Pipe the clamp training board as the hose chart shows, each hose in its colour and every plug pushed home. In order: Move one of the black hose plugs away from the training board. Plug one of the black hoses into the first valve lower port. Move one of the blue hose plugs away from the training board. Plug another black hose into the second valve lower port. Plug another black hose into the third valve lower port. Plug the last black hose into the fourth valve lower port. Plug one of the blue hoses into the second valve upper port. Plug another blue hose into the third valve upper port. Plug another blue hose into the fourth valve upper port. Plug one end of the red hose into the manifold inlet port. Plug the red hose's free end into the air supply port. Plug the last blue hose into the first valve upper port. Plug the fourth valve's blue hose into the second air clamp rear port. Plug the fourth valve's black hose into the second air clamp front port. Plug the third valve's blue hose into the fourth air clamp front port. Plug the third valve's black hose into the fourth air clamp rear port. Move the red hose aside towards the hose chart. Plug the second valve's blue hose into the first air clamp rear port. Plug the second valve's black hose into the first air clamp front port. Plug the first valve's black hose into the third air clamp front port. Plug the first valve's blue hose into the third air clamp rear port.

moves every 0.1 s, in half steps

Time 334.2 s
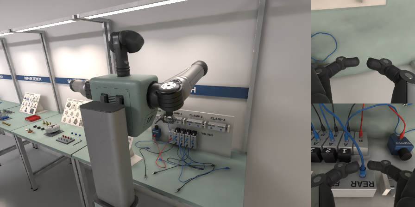C518 R520638555510597524407500537013t500484629i523602630m500515631r477602630e563529500 L417645596507600505434500575012t500515629i523397629m500486630r477397629e355554553

R501498497m500499500
R498488492
R498476485r500502498
R504472470501504502500
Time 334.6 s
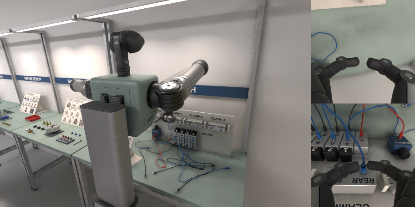C518 R520635553510597524407500538011t500485629i523603629m500514630r477601631e564528499 L417645596507600505434500575012t500515629i523397629m500486630r477397629e355554553

R517474456501510502500
R537488438502516503500
R552504425503520505500e557502450
R561516420501524506500e560506444
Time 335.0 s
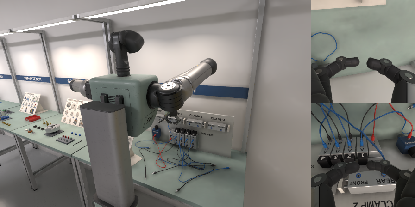C518 R529633539510597524413496549011t500485629i523603629m500514630r477601631e573526490 L417645596507600505434500575012t500515629i523397629m500486630r477397629e355554553

R563520424501524506500e557512441
R564524426500524504500
R563528428500524504500
R564534435500524504500
